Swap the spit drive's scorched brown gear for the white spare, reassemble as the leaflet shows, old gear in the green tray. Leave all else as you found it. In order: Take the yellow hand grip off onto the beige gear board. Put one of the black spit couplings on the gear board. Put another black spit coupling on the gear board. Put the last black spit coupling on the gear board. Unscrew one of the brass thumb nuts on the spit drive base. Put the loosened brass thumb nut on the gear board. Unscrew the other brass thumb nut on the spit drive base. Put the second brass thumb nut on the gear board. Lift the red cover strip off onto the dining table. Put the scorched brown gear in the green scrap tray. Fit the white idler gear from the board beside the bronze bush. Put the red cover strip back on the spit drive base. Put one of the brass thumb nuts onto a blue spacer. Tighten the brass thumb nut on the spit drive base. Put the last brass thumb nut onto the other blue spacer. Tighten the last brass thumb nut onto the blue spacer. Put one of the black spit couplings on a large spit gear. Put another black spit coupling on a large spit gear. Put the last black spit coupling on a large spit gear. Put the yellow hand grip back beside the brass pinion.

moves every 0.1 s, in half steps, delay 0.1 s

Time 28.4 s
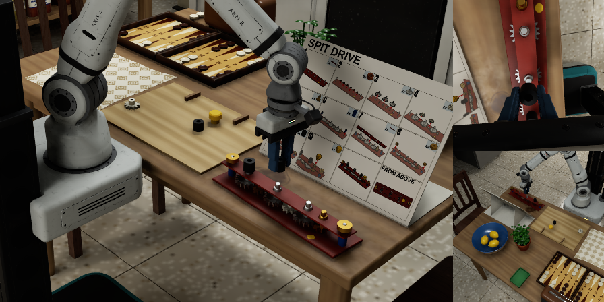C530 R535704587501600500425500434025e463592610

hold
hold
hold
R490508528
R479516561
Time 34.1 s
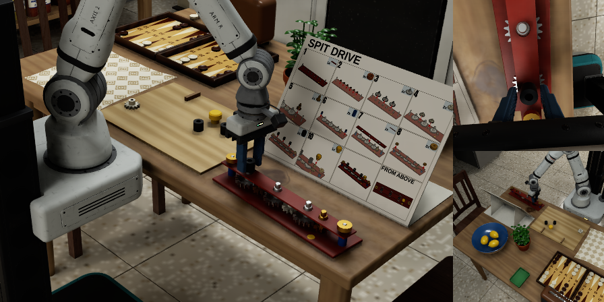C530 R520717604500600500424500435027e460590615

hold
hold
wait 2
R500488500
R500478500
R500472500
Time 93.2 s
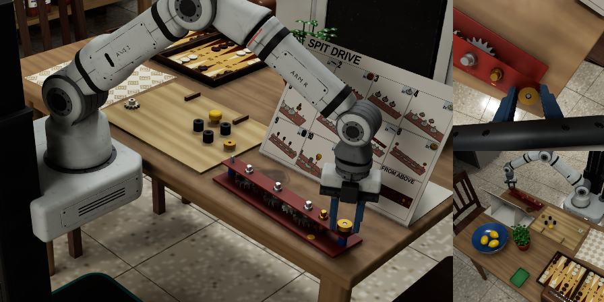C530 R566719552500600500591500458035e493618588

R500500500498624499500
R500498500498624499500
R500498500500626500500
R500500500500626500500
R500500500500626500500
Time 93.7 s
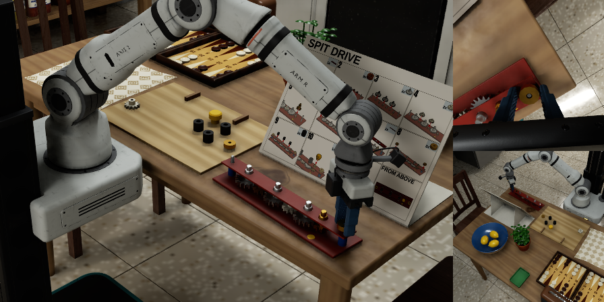C530 R566719552500600500503500400035e493618588

R499500502498624499500
R500500500498624499500
R500500500500624500500
R500500500500626500500
R498500499498626499500
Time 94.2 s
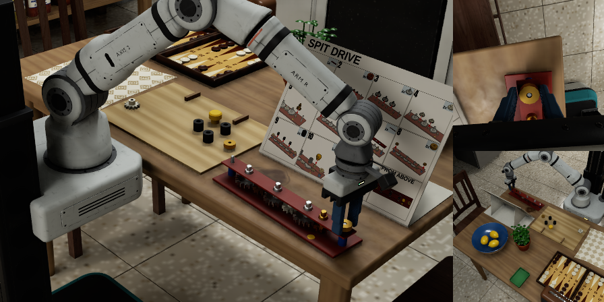C530 R566719552500600500412500453035e493618588

R500500500498624499500
R500498500498624499500
R500500500500626500500
R500500500498626499500
R500500500498624499500
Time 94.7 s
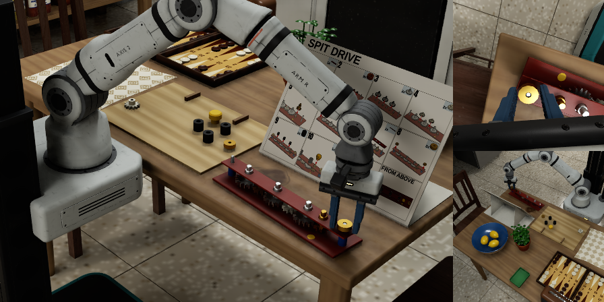C530 R566719552500600500413500548035e493618588

R500498500498624499500
R500500500499626497500
R500500500498618499484
R500500500500576500500
R500500500500530500500
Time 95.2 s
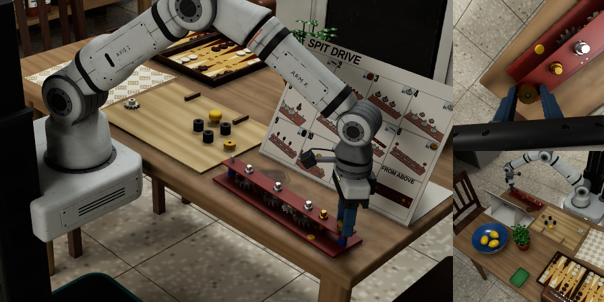C530 R566719552500600500510500599029e493618588

hold
R499500502500492500500
R499500502500450500500
R499500502502404501500
R499500502502378501500
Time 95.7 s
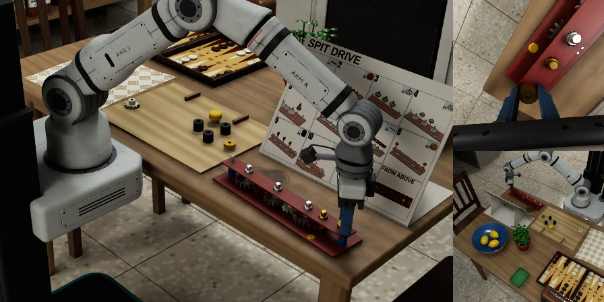C530 R566719552500600500494500600028e493618588

R499500502502374501500
R499500502502374501500
R499500502502376501500
R499500502502376501500
R499500502503376504500
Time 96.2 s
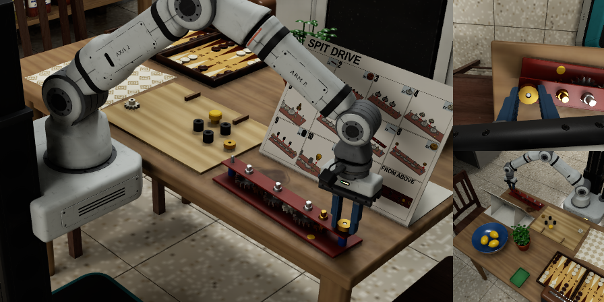C530 R566719552501600499413501549028e492617588

R499500502503374504500
R499500502501374503500
R500500500501374503500
R500500500501376503500
R500500500501376503500
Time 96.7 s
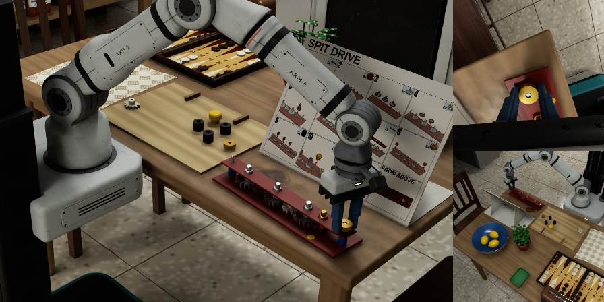C530 R566719552501600500424500435028e492618588

R502500501501374503500
R502500501501374503500
R502500501500374500500
R501500503500376500500
R501500503502376501500
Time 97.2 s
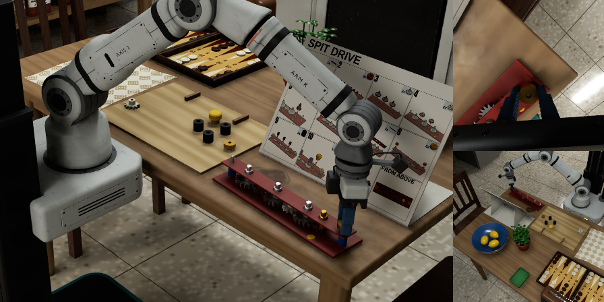C530 R566718552500600500513500401028e492618588

R501500503502374501500
R501500503502374501500
R501500503502374501500
R501500503501376503500
R501500503501376503500
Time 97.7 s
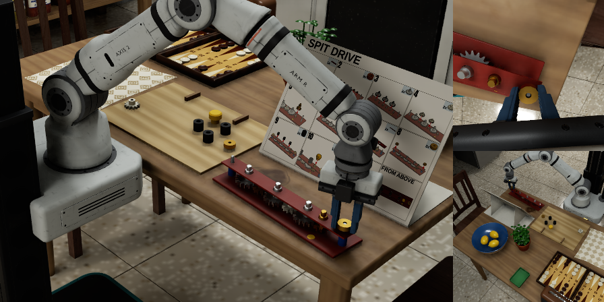C530 R566718552501600500594499467028e492618588

R501500503501374503500
R501500503501374503500
R499500502501382503500
R499500502501424503500
R499500502501470503500
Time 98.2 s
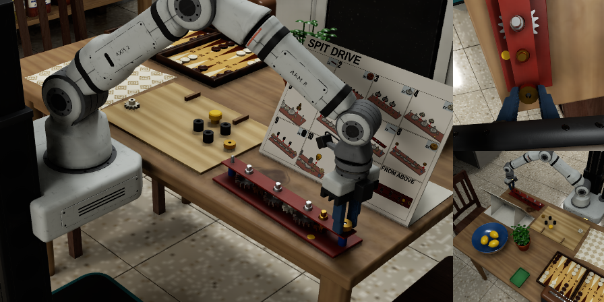C530 R566718552501600499573500568028e492617588

hold
hold
R499500502500500500514
R499500502500500500507
hold
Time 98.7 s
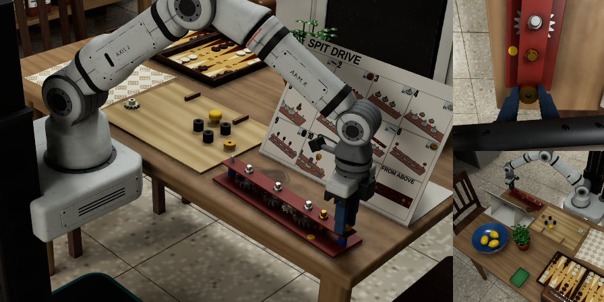C530 R566718552501600500563500578028e492618588

hold
R500498500500508500500
R500498500500550500500
R500498500500596500500
R500500500500620500500
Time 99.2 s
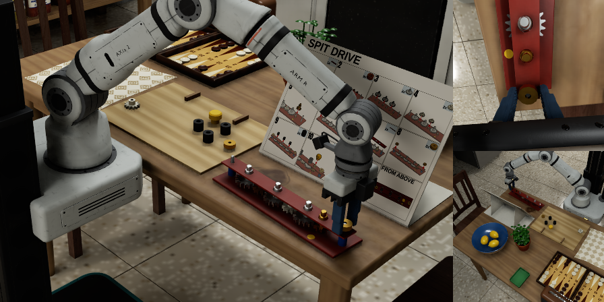C530 R566718552500600500579500562035e492617588

R500500500500624500500
R500500500500624500500
R500500500498626499500
R500500500498626499500
R500500500500624500500
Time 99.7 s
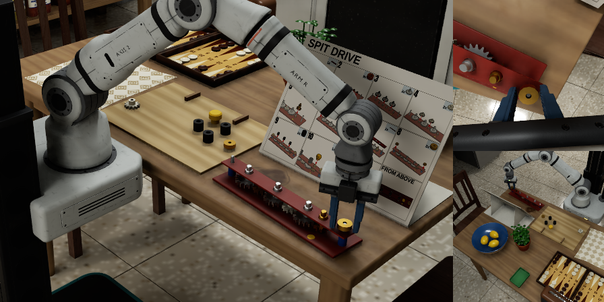C530 R566718552500600500585500448035e492618588

R500500500500624500500
R500500500500626500500
R500500500498626499500
R500500500498624499500
R500500500500624500500
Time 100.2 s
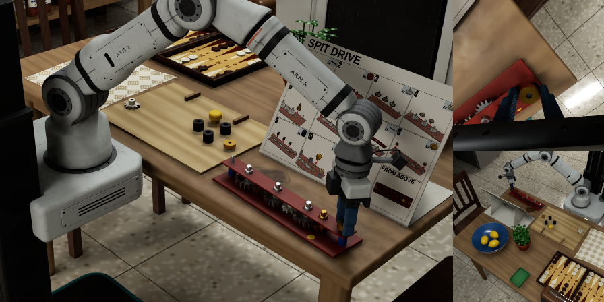C530 R566718552500600500492500400035e492618588

R500498500500624500500
R498500499500626500500
R500500500498626499500
R500500500498626499500
R500500500500624500500
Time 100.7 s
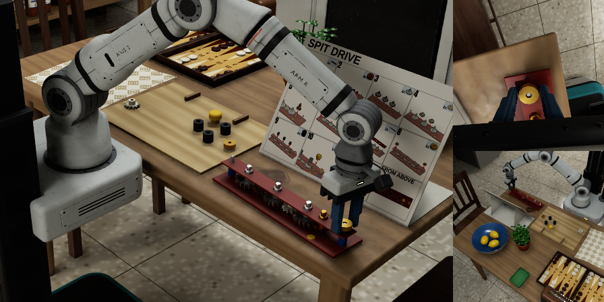C530 R566718552500600499407500463035e492618588

R500500500500624500500
R500500500498624499500
R499500502498626499500
R500498500498626499500
R500500500498624499500
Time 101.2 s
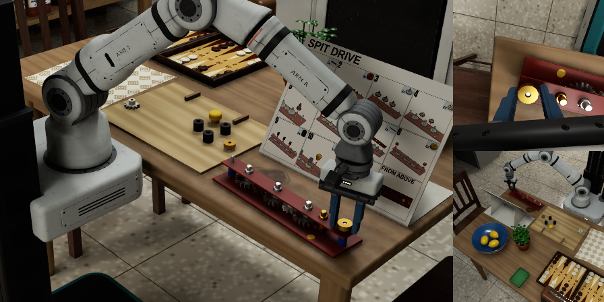C530 R566718552500600500425500567035e493618588

R500500500498624499500
R500500500498626499500
R500498500498618499484
R500500500500576500500
R500500500501530498500
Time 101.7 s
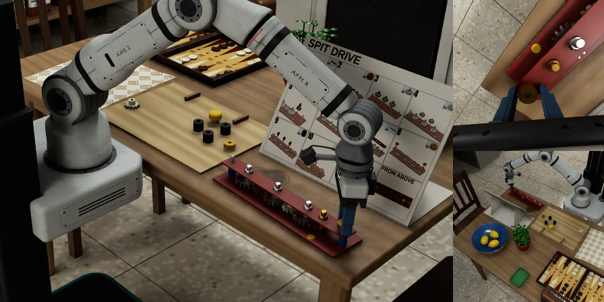C530 R566718552500600500510500599035e493618588

hold
hold
hold
R499500502500492500500
R499500502500450500500
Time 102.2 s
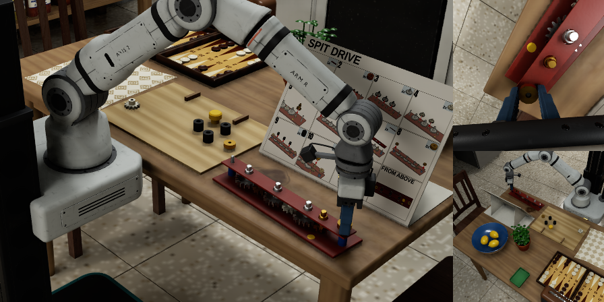C530 R566718552500600500516500599028e492618588

R499500502502404501500
R499500502502380501500
R499500502502374501500
R499500502502374501500
R499500502502374501500
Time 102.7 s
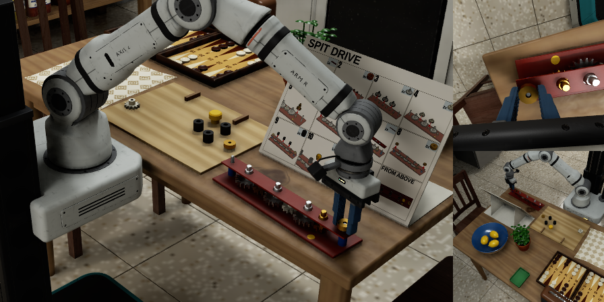C530 R566718552500600500434501575028e492618588

R499500502501376503500
R499500502501376503500
R500500500501374503500
R500500500502374501500
R500500500502376501500
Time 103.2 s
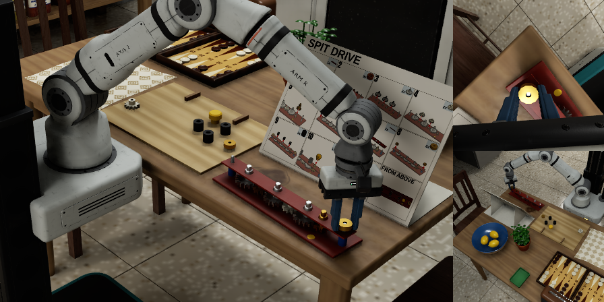C530 R566718552500600499407500464028e492617588

R500500500502376501500
R502500501501374503500
R502500501501374503500
R502500501502374501500
R502500501500374500500
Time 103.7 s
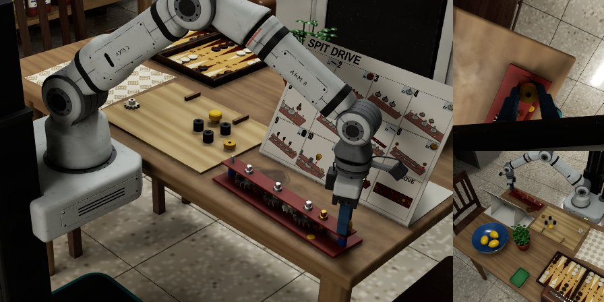C530 R566718552500600500491500400028e492618588

R502500501500376500500
R504500502502376501500
R503500504502374501500
R503500504502374501500
R503500504502374501500
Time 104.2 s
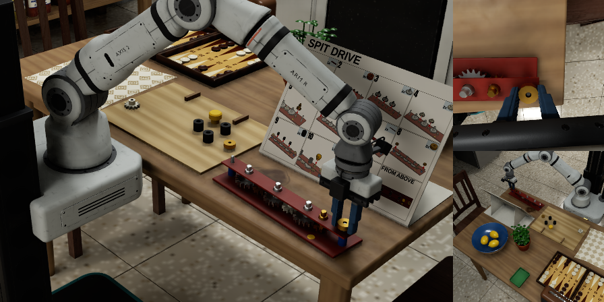C530 R566718552500600499585500447028e492618588

R501500503502374501500
R501500503502376501500
R500500504502376501500
R500500504501374503500
R500500504501382503500
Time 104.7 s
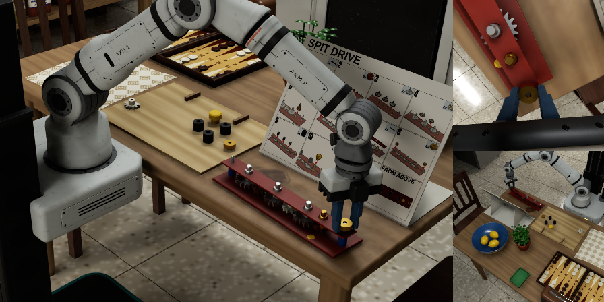C530 R566718552501600499585500552028e492617588

R498500504501424503500
R498500504501470503500
hold
R498500504501500503500
R498500504501500503515
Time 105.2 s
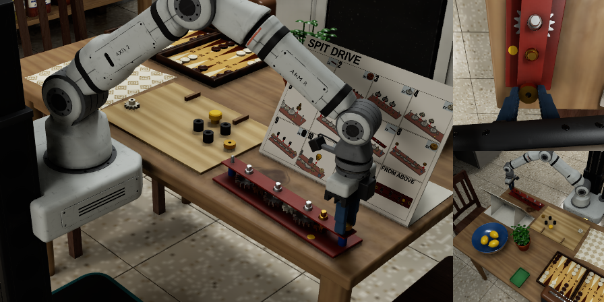C530 R566718552501600499563500578028e492617588

R498500504501500503507
hold
hold
hold
hold
R500500500500508500500
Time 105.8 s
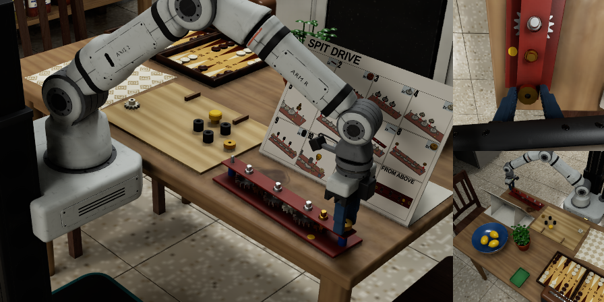C530 R566718552500600500563500578035e492618588

R500500500500546500500
R500498500498588499500
R500498500498610499500
R500500500498614499500
R500500500500614500500
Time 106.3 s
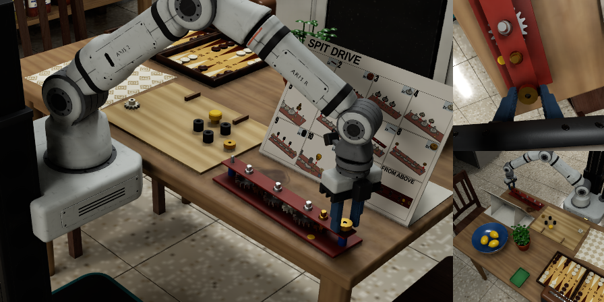C530 R566718552500600500593500537035e492618588

R500500500500614500500
R500500500498616499500
R500500500498616499500
R500500500498614499500
R498498499500614500500
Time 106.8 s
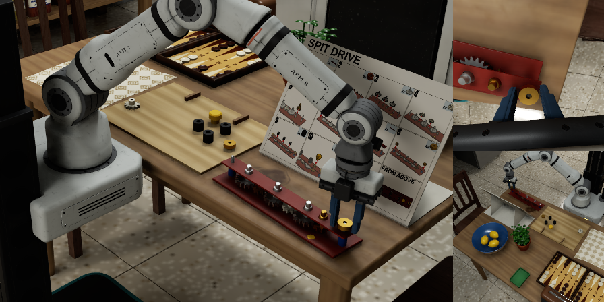C530 R566718552500600500580500441035e492618588

R500500500500614500500
R500500500498616499500
R500500500498616499500
R500498500500614500500
R500500500500614500500
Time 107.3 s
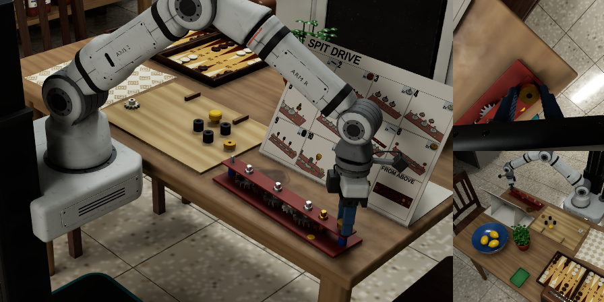C530 R566718552500600499492499400035e492618588

R500500500498614499500
R500500500498614499500
R500498500498608499484
R500500500500570500500
R500500500500528500500
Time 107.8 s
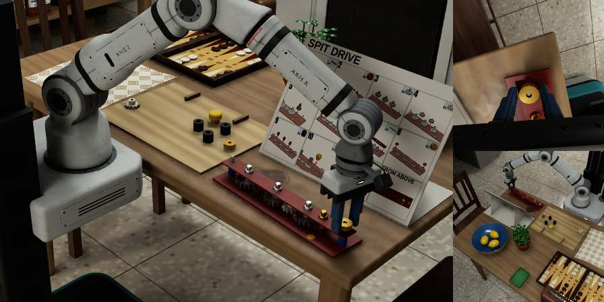C530 R566718552500600500412500453035e492618588

hold
R500500500501492498500
R500500500501454498500
R500500500500414500500
R502498501502392501500
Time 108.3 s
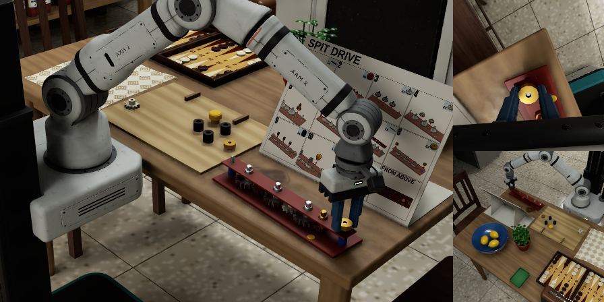C530 R566718552500600500416500446028e492617588

R502498501502388501500
R502498501502386501500
R502498501500386500500
R502496501502386501500
R502496501502386501500
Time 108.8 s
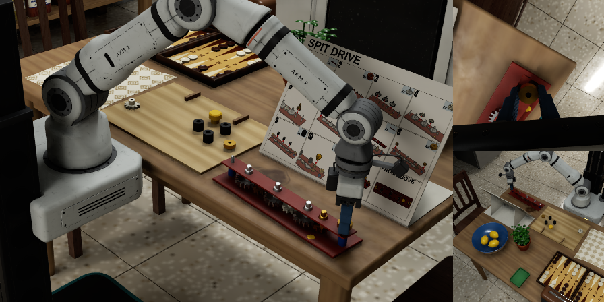C530 R566718552500600499490499401028e492618588

R501496503502386501500
R501496503503386499500
R501496503502386501500
R501496503502386501500
R501494503502386501500
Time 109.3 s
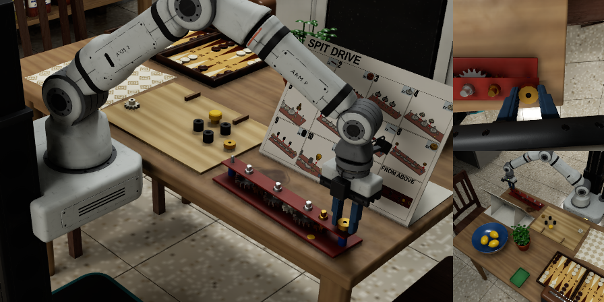C530 R566718552500600500579500438028e492618588

R501494503502386501500
R500496500502386501500
R500498500501394498500
R500498500501430498500
hold
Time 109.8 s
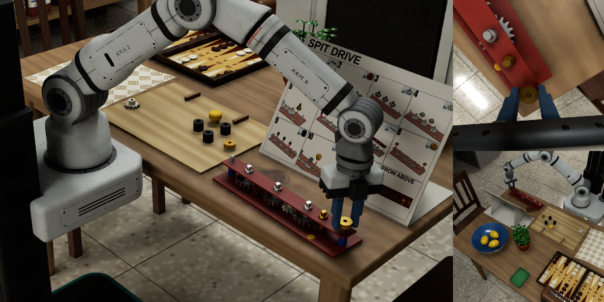C530 R566717552500600500595500532028e492617588

hold
hold
R500486500
R500474500
R500468500
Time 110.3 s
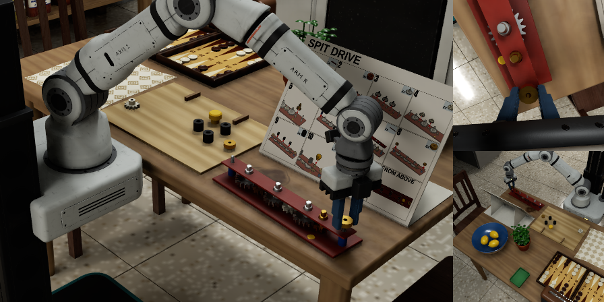C530 R566715552500600500590500543028e491616589

R500474500
R500484500
hold
hold
hold
R481500524500496500500
